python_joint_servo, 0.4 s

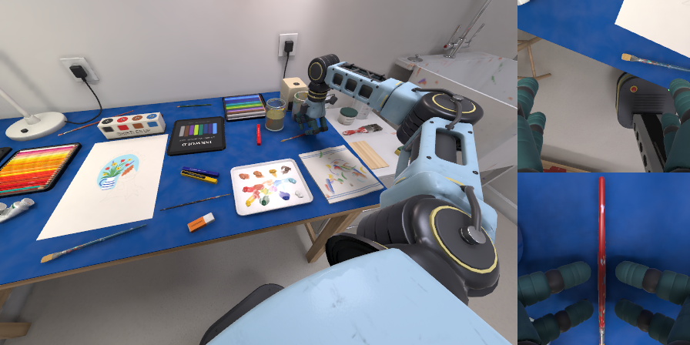R joints 104 75 -103 77 93 -92 -169, 470 -514 11, -1 0 -100, -99 16 1, 17, tips 19 -17 109, 19 17 109, -19 17 109, -19 -17 109. L joints 120 57 -91 86 106 -115 123, 465 327 204, 0 0 -100, 0 -100 0, 112, tips 19 66 131, 19 -66 131, -19 -66 131, -19 66 131. Torso joints 456. Base. Head -34 49. Camera 117 -45 413, 54 -37 -75, -56 -83 0
right.servo_j([1.816, 1.314, -1.790, 1.348, 1.627, -1.608, -2.952])
right.gripper.move(0.017)
right.move_thumb(0.019, -0.017, 0.109)
right.move_index(0.019, 0.017, 0.109)
right.move_middle(-0.019, 0.017, 0.109)
right.move_ring(-0.019, -0.017, 0.109)
left.servo_j([2.092, 0.999, -1.580, 1.509, 1.844, -2.010, 2.140])
left.gripper.move(0.112)
left.move_thumb(0.019, 0.066, 0.131)
left.move_index(0.019, -0.066, 0.131)
left.move_middle(-0.019, -0.066, 0.131)
left.move_ring(-0.019, 0.066, 0.131)
torso.move(0.456)
base.move(0.000, 0.000, 0.000)
head.move(-0.599, 0.852)

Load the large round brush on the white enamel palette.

right.servo_j([1.792, 1.316, -1.795, 1.353, 1.627, -1.578, -2.949])
right.gripper.move(0.018)
